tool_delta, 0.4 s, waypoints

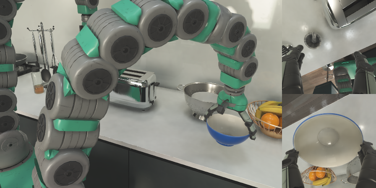R 314 418 663, 13 98 16, -72 -2 69, 126, tips 0 -82 140, 12 79 142, -12 79 143. L -236 278 1068, 0 100 0, 55 0 -83, 126, tips 0 75 145, 12 -74 147, -12 -74 147. Camera 545, 1 41 91, 100 -3 0

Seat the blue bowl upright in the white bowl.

R470527465499500500500t500532509i500472508m500471508 L500500500500500500500
